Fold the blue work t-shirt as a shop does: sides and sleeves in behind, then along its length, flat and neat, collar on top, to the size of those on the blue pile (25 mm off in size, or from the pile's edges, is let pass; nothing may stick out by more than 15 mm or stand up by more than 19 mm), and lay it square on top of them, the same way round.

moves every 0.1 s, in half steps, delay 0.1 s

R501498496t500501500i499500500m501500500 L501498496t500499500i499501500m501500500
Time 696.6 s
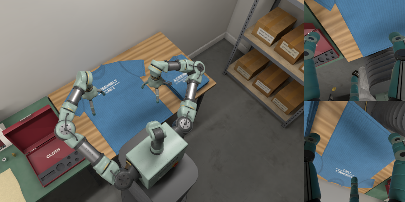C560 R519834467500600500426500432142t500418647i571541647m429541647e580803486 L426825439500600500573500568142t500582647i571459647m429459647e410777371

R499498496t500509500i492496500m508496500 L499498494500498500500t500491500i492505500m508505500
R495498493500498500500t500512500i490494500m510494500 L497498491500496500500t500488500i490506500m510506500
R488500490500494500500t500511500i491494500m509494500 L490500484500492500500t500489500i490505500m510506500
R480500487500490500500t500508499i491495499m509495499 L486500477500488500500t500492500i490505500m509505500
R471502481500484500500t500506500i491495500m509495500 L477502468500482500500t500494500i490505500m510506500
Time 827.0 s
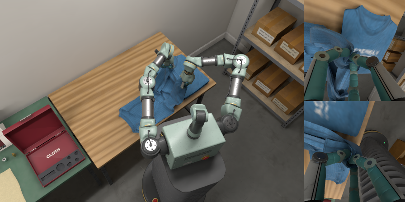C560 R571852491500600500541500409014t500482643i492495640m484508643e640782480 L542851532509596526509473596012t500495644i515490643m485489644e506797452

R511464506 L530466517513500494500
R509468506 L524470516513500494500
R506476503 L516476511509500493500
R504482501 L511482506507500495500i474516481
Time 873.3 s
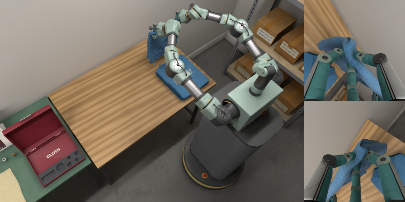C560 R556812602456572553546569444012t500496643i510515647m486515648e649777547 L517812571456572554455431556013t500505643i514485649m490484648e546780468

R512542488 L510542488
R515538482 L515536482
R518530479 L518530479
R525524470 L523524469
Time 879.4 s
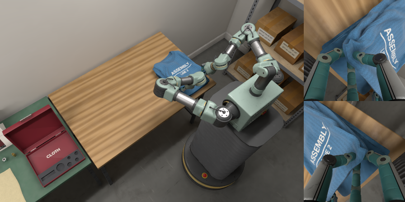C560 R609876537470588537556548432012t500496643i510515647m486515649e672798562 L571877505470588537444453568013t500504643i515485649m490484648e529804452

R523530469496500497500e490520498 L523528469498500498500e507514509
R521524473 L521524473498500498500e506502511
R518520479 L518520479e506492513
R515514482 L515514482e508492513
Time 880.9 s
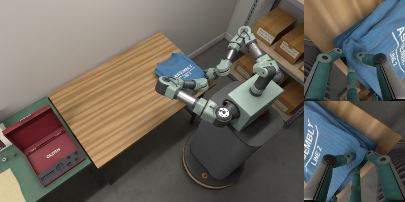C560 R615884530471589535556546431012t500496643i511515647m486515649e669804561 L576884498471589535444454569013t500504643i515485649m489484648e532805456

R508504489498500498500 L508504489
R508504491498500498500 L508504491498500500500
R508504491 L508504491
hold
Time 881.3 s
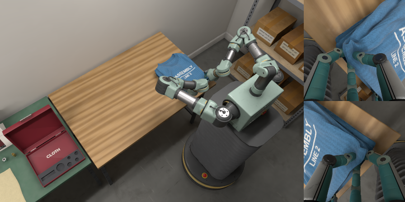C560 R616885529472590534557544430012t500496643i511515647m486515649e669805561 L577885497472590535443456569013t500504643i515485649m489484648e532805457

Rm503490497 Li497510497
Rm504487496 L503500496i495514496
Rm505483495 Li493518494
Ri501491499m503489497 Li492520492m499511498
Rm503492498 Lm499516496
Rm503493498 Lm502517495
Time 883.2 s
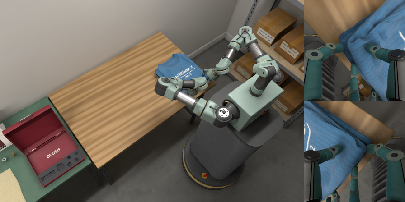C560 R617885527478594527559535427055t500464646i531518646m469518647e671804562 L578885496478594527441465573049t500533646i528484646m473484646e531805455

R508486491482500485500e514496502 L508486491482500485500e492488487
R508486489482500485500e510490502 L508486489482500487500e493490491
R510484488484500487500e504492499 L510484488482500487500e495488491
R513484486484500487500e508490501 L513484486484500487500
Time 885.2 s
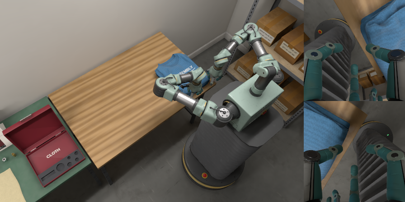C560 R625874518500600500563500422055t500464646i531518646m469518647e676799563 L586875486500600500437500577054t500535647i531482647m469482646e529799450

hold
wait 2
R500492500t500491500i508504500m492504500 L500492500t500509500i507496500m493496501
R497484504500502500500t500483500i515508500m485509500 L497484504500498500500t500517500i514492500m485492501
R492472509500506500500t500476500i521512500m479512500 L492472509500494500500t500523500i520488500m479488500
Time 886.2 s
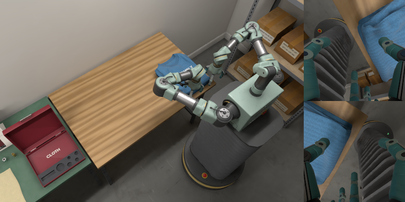C560 R623869521500600500560500420114t500434647i556533647m444532647e677795563 L584869489500600500434500575113t500565647i556468647m444468647e528796449

R468428543500520500500 L463428538500480500500
R466432547500520500500 L459432542500480500500
R465436551500522500500 L454436545500478500500
R462438555502522498500 L452438547500478502500
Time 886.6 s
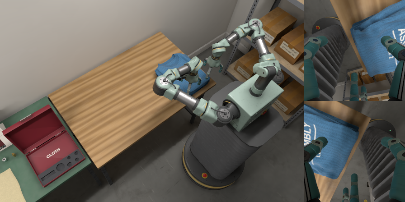C560 R618858528500600500551500414120t500432647i559534647m441534647e678788562 L578858495500600500426500567119t500567647i558466647m441466647e528789446

R460440558502522498500 L449440548500478502500
R458442560502522498500 L447444552499478504500
R457446564502522498500 L444446554499478504500
R454450567502522498500 L442450557499478504500
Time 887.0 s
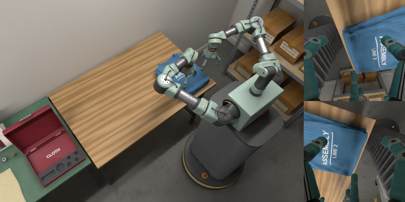C560 R611848537501600500540500408120t500432647i559534647m441534647e677782560 L569848503500600499418500557119t500567647i558466647m441466646e529783446

R454452569504522499500 L441452559499478504500
R452458571504522499500 L439456559497478504500
R454462567505522497500 L442462557497478504500
R460470560505520497500 L447468550499480504500
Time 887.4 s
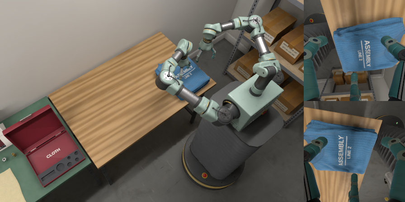C560 R603840549502600501528501404120t500432647i559534647m441534647e672778558 L559840513498600498412499547119t500567647i558466647m441466646e533778449

R467476551504516499500 L454476543499484504500
R476482536504512499500 L466484531499488504500
R484488524502508500500 L479488519499492504500
L492494509
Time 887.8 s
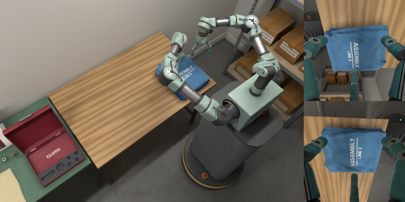C560 R597836558504600503518502402120t500432647i559534647m441534647e665775555 L550836521497600496407498537119t500567647i558466647m441466646e536776454

L498496502
hold
hold
hold
hold
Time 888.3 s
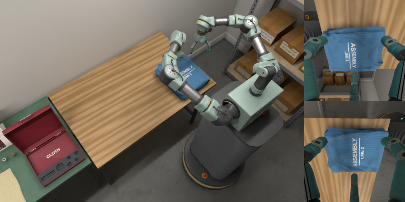C560 R595836560504600503516502401120t500432647i559534647m441534647e664775554 L549836522496600496407497536119t500567647i558466647m441466646e537775455

R502504502500500502500 L498504500502500498500
R501512506497500504500 L494512501505500495500
R502528514492500509500 L484528501508500489500
R500544522489500514500 L475544504513500486500
R501560531485500520500 L464562506515500480500
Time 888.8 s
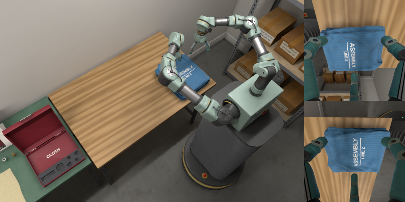C560 R595839561501600501516501401120t500432647i559534647m441534647e665777555 L547839522499600499407499536119t500567647i558466647m441466646e536777454

R500572535482500521500 L460572508518500479500
R502578537482500523500 L460578508518500477500
R501578533482500523500 L462578508518500479500
R501576531484502522500 L466576507518500479500
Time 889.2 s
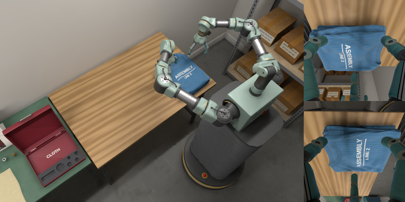C560 R594851567490599491517493402120t500432647i559534647m441534647e670788560 L541851524511599509407507536119t500567647i558466647m441466646e530789449

R500574526485502520500 L473574506517500481500
R499574520487500518500 L477572506515498482500
R499574518487500518500 L481572507515498484500
R497574516487500518500 L483572507515500484500
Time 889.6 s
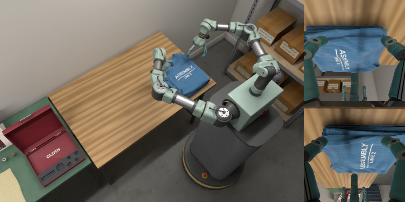C560 R594863571479596482518486403120t500432647i559534647m441534647e674800563 L536863526522596518408514537119t500567647i558466647m441466646e526801445

R499574516487500518500 L487572508515500484500
R500570512489500514500 L489568506513500486500
R501566508492500513500 L491562505510500489500
R499554504 L496552501507500493500
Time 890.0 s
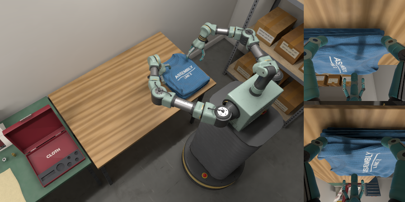C560 R593876574470592475519480404120t500432647i559534647m441534647e676812563 L534876528531592525410520538119t500567647i558466647m441466646e525812443

R498544500497500506500 L502542500
R495532495 L506532503
R493528491 L510526504
R492520488 L511520506
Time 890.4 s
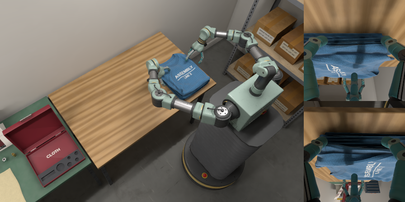C560 R592883574467591473520479404120t500432647i559534647m441534647e676818562 L534883528533591527410521539119t500567647i558466647m441466646e526818443

R492514488 L513514506
R490504488 L513506508
R490500488 L515500509
R490498488 L515498509
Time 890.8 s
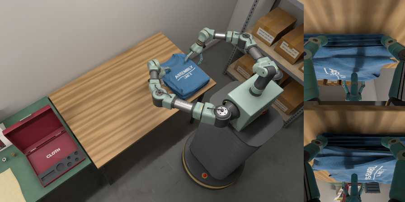C560 R590886573467591473520479404120t500432647i559534647m441534647e675820562 L535886530533591527410521539119t500567647i558466647m441466646e527820445

R490496488 L517496509
R490496488 L517496509
R492494488 L517496509
R492494488 L515496509
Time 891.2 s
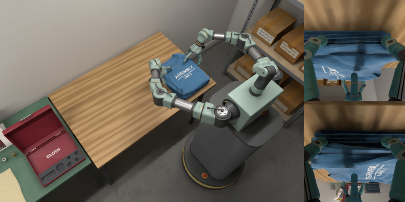C560 R588886571467591473520479404120t500432647i559534647m441534647e673820561 L538886532533591527410521539119t500567647i558466647m441466646e528820446

R491494490 L515494507
R491494490 L515494507
R491494490 L513494506
R494492489 L513494506
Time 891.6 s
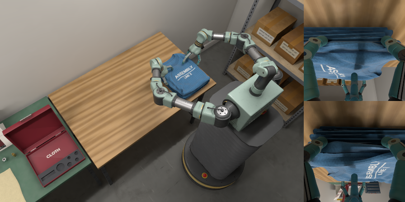C560 R587886570467591473520479404120t500432647i559534647m441534647e672820561 L540885533532591527410521539119t500567647i558466647m441466646e528820448

R494492489 L511494506
R495494491
L508496503
hold
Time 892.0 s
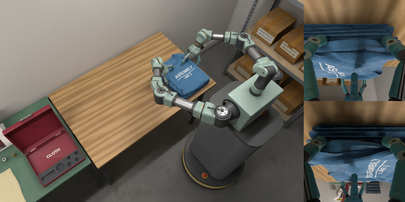C560 R586885569467591474520479404122t500430646i560534647m441534647e671819561 L541885534532591527410521538120t500568647i560466647m441466646e529819449

Rt500503501
L502498498
Lt500500499
Ri498500500
Rt500504501
Li498500500
Rt500504500 Lt500500501
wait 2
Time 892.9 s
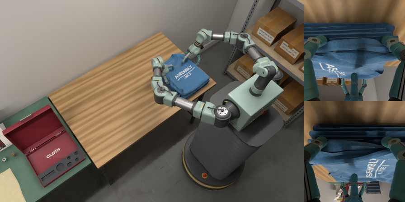C560 R586885569467591474520480404119t500433647i559534647m441534647e671819561 L542885535532591527410521539120t500568646i559466646m441466646e529819449

hold
Lt500499500i500501500
Rt500501500
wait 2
R501498496i501500500
hold
Rt500501501
hold
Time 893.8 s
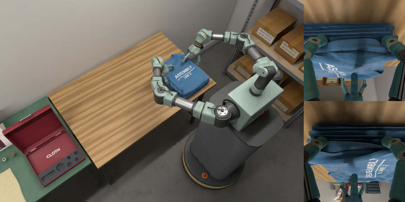C560 R585885569467591474520479404120t500433646i559534647m441534647e671819561 L541885535532591527410521539119t500568647i559466646m441466646e529819449

hold
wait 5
R504498499t500500499 L499498496
R508498501 L495498491
R515500507 L488500486
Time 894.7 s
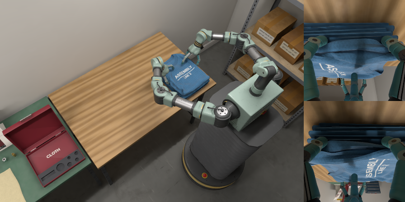C560 R585885569467591474520479404120t500433647i559534647m441534647e671819561 L541885535532591527410521539119t500568647i559466646m441466646e529819449

R520500512 L483500479
R524500512 L482500477
R527500511 L484500473
R530500503 L495500467
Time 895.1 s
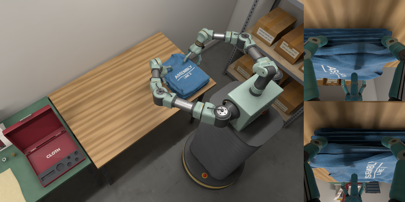C560 R588885571467591473520479404120t500433646i559534647m441534647e673820561 L538885532532591527410521539119t500568647i559466646m441466646e528820447

R533500495 L505498458
R531498485 L516498454
R530498477 L522498455
R523498471 L529498460
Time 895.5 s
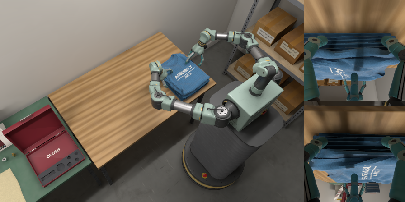C560 R593886570467591473520479404120t500433646i559534647m441534647e678820562 L539885526532591527410521539119t500568647i559466646m441466646e525820441

R519500471 L530498468
R512500476 L526498476
R509500481 L519498485
R506498489 L512498490
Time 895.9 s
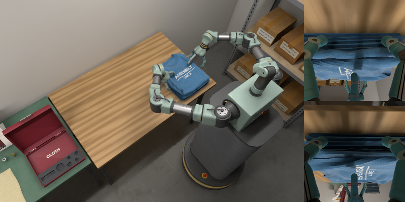C560 R596886566467591474520479404120t500433646i559534647m441534647e683820563 L543886521532591527410521539119t500568647i559466646m441466646e523820435

hold
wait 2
L504496501
R499498496 L504496503
R495498495 L507496505
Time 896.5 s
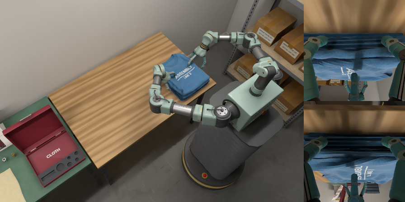C560 R596886565467591473520479404120t500433646i559534647m441534647e683820563 L544886520532591527410521539119t500568647i559466646m441466646e523820434

R491498492 L509498508
R489496490 L512498510
R488496490 L512498512
R488496490 L514496513
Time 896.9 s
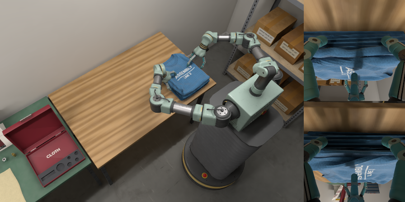C560 R595886565467591473520479404120t500433646i559534647m441534647e682820563 L545886521533591527410521539119t500568647i559466646m441466646e524820436

R489496490 L514496513
R489494490 L516494511
R488492488 L516494511
R488492488 L516492511
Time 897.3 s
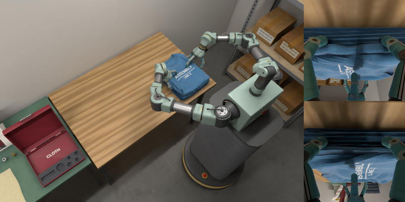C560 R593886563467591473520479404120t500433646i559534647m441534647e680820563 L547886524533591527410521539119t500568647i559466646m441466646e524820438

R490492488 L514492511
R493494493 L513494508
Ri499500500 L508496503
R502498500t500500501 L501500496i499499500
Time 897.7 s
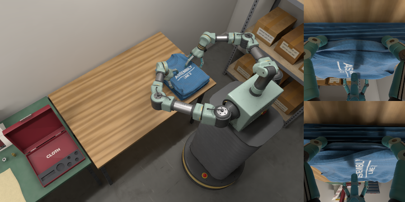C560 R591885562467591473520479404121t500432646i560534646m441534647e679820563 L549885526532591527410520538120t500568647i560467646m441466646e525820440

R510498504i498500500 L491502490
R517500509 L485502483i499499501
R520498512 L481500481
R524494514 L479494480
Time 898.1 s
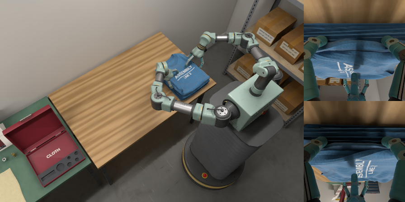C560 R592885563467591473520479404120t500432647i559534646m441534647e679820563 L548885525532591527410521539120t500568647i559466646m441466646e525820439

R524490514 L479490480i500501500
R524482514 L477482480
R522474512 L479476480
R519468507 L485470483
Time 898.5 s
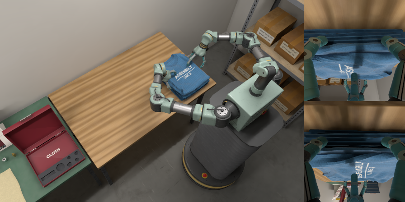C560 R595884565467591473520479404120t500432647i559534646m441534647e683819563 L545884522532591527410521539119t500568647i559466647m441466646e524819436

R514464502500500498500 L492466488
R508460499503500496500 L499458494497500504500
R505454495505500495500 L503452496495500505500
R503446492508500491500 L505448497492500509500
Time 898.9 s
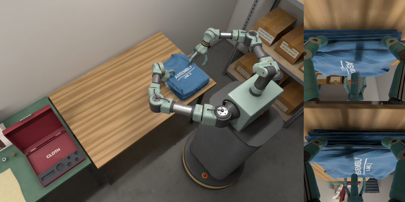C560 R598879566468591474520479404120t500432647i559534646m441534647e685816564 L542879520532591527410521538119t500568647i559466647m441466646e522816434

R503442492508500489500 L507444497492500511500
R503440492510500488500 L509440495490500512500
R503442492510500488500 L509440495490500512500
R502442490510500488500 L509442497490500512500
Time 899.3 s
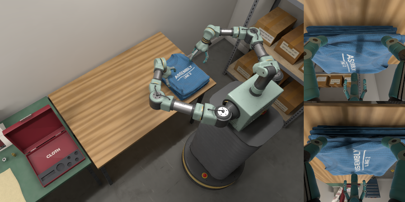C560 R598871566473594478519483403120t500432647i559534646m441534647e684809564 L543871520527594523409517538119t500568647i559466647m441466646e522809435

R502444490510500488500 L508444499490500512500
R500448488511500486500 L510446500490500512500
R498448488511500486500 L512448500487500514500
R496450487513500484500 L514450502487500516500
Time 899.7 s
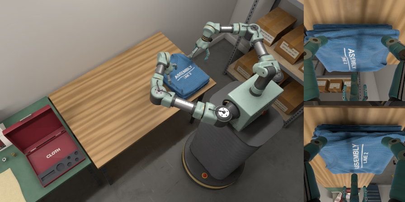C560 R598862565480596484517487402120t500432647i559534646m441534647e681801564 L544862519520596517408513537119t500568647i559466647m441466646e524801439

R492450485513500484500 L515450505487500516500
R490450484513500484500 L517452507487500516500
R489452482513500484500 L519452509485500518500
R489454482515500482500 L521454510485500518500
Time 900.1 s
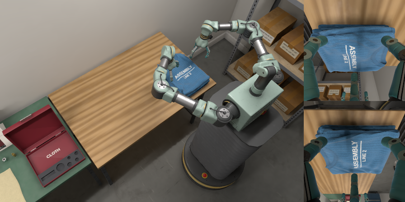C560 R597854563488599490516492402120t500432647i559534646m441534647e675792562 L546854520512599510407508536119t500568647i559466647m441466646e527793444

R491458482515500482500 L521456510487500518500
R492466485511500486500 L517466507489500514500
R496474489508500491500 L512476504492500509500
L506486501495500505500
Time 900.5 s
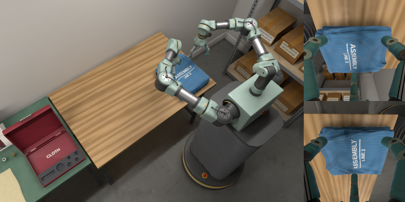C560 R596847561498600498516499401120t500432647i559534646m441534647e668785558 L548847522502600502406501535119t500568647i559466647m441466646e532785451

R499492496502500498500
hold
hold
hold
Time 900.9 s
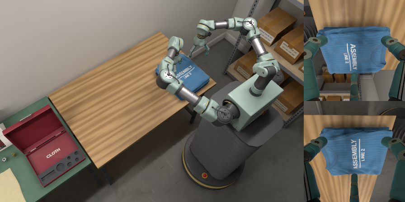C560 R595846560500600500516500401120t500432647i559534646m441534647e666783557 L549846522500600500406500535119t500568647i559466647m441466646e533783453

R505500493500498500500t500504500i495497501m502499500 L507500495t500496500i497502500m504502500
R508502487500496500500t500512500i489494501m509495500 L514502490500502500500t500488500i490505500m511506500
R514508474500492500500i489494500 L523508482500506500500i490506500m511506500
R520514463500488500500t500508500i490495500m509495500 L533514475500508500500t500492500i490505500m511506500
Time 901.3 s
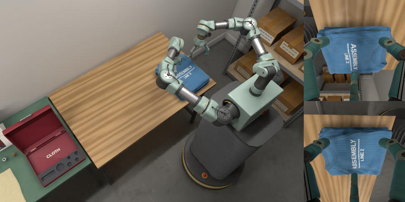C560 R596846559500600500517500401111t500437647i554531647m444532647e666783558 L549846522500600500407500536110t500563647i555468647m445468646e533784453

R526522452500484500500t500504500i490494500m509495500 L542522466500510500500t500496500i490506500m511506500e493510493
R530528444500482500500t500504500i490494500m509495500 L549528462500512500500t500496500i490506500m511507500e491512490
R532532441500482500500t500505500i490494500m509494500 L551532460500514500500t500495500i490506500m510506500
R530534440500482500500t500507500i490494500m510494500e511512506 L551534460500514500500t500493500i490506500m510506500
